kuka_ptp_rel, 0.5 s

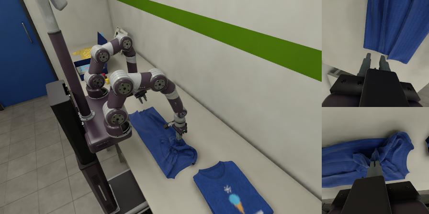R joints 8 22 66 71 1 22 -10, 406 -234 115, -1 1 -100, 1 -100 -1, 2. L joints 6 28 38 115 0 -15 -96, 377 220 142, 24 3 -97, -97 0 -24, 28. Torso joints 836. Base. Camera -73 -910 1034, 37 69 -63, 86 -50 -5

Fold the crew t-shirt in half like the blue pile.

R: PTP_REL {A1 2.13, A2 -4.21, A3 1.04, A4 3.79, A5 0.07, A6 -2.57, A7 17.80}
R: GRIP(0.0)
